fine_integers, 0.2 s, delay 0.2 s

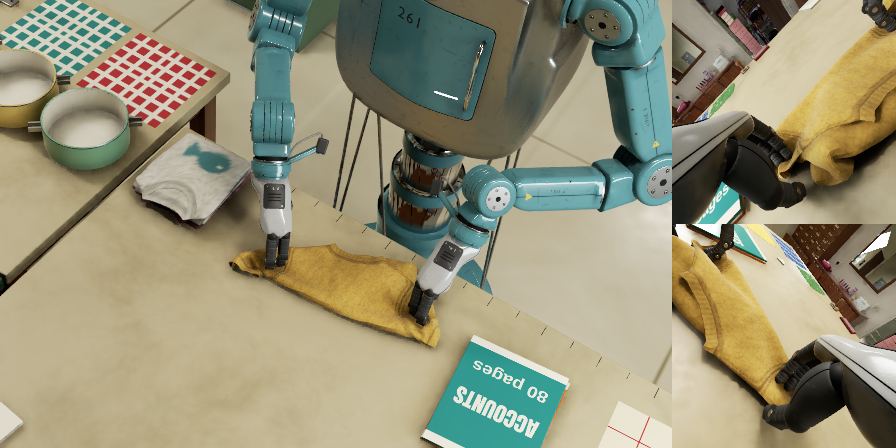R 415 -81 798, 1 0 -100, 82 58 1, 30, tips 15 24 124, 21 69 125, 4 70 125. L 357 180 798, 0 0 -100, -100 -1 0, 33, tips 15 -23 124, 21 -71 126, 4 -70 125. Base. Camera 1328 477 2166, -57 -29 -77, -54 84 9
41513,-8090,79765,14423,27873,88,2999,1486,2444,12430,2114,6930,12539,403,6955,12499,35737,17983,79768,-22280,22127,-26,3294,1490,-2255,12421,2072,-7059,12570,416,-7039,12508,0,0,0

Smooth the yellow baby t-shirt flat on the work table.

41450,-8191,79643,14452,27918,-24,1788,1496,3051,12432,2117,6201,12548,405,6323,12500,35592,17950,79568,-22300,22148,25,2026,1497,-2848,12426,2072,-6180,12563,417,-6393,12489,-4,-1,0
